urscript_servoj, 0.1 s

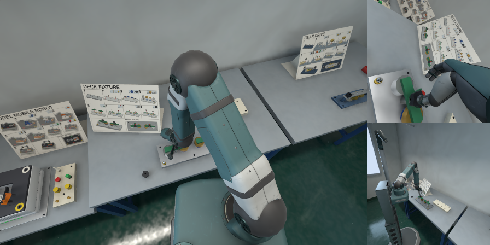R joints -36 48 132 -37 -16, 406 256 129, 12 -12 -99, 66 75 -1, 52, tips 15 14 124, 24 81 125, 7 81 125. Torso joints 860. Base. Head 2 58. Camera 9 175 948, 53 2 -85, 3 -100 0
servoj([-0.6248, 0.8415, 2.2952, -0.6490, -0.2764])
rq_move(116)
set_thumb([0.015, 0.014, 0.124])
set_index([0.024, 0.081, 0.125])
set_middle([0.007, 0.081, 0.125])
set_torso([0.860])
set_base([0.000, 0.000, 0.0000])
set_head([0.0322, 1.0134])

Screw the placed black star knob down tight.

servoj([-0.6251, 0.8645, 2.3773, -0.8267, -0.5303])
rq_move(119)
set_thumb([0.015, 0.015, 0.124])
set_index([0.024, 0.080, 0.125])
set_middle([0.007, 0.080, 0.125])
set_base([0.000, 0.000, 0.0003])
set_head([0.0322, 1.0105])
